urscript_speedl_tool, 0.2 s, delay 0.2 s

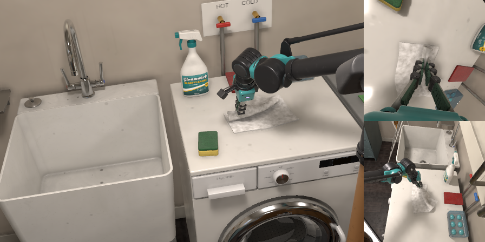R 118 952 1353, -7 93 36, -19 -37 91, 4. Camera 1854, -5 59 81, 100 9 0

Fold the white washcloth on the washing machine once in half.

speedl(in_tool([0.001, -0.006, 0.015, 0.35, 0.01, 0.00]), a=5)
rq_move(207)
